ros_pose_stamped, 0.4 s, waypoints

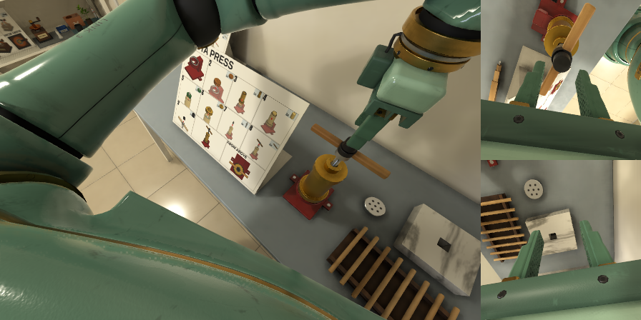R 505 -301 292, 0 0 -100, 93 -36 0, 46. L 384 -65 316, 0 0 -100, -99 12 0, 40. Base. Camera 131 28 548, 46 21 -86, 42 -91 0
right_pose: {position: {x: 0.5047, y: -0.3013, z: 0.2921}, orientation: {x: 0.826, y: 0.564, z: 0.001, w: 0.001}}
right_gripper: {position: 0.0462}
left_pose: {position: {x: 0.3841, y: -0.0649, z: 0.3160}, orientation: {x: 0.663, y: -0.749, z: 0.000, w: 0.000}}
left_gripper: {position: 0.0397}
base: {forward: 0.0000, left: 0.0000, turn_left: 0.000}

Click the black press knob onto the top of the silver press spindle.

right_pose: {position: {x: 0.5048, y: -0.3010, z: 0.2921}, orientation: {x: 0.826, y: 0.564, z: 0.001, w: 0.002}}
left_pose: {position: {x: 0.4193, y: -0.0193, z: 0.3330}, orientation: {x: 0.663, y: -0.748, z: -0.001, w: 0.001}}
base: {forward: 0.0000, left: -0.0003, turn_left: 0.000}
